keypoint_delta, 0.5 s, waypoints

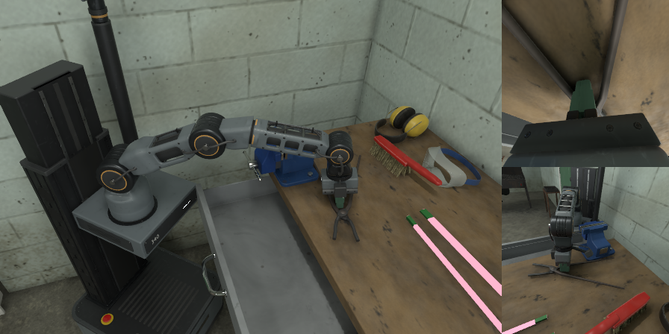R 253 748 763, 15 99 -2, 98 -15 -11, 0. Camera 1663, 0 63 78, 100 0 0

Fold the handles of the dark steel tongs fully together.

R486500455482501507478504494
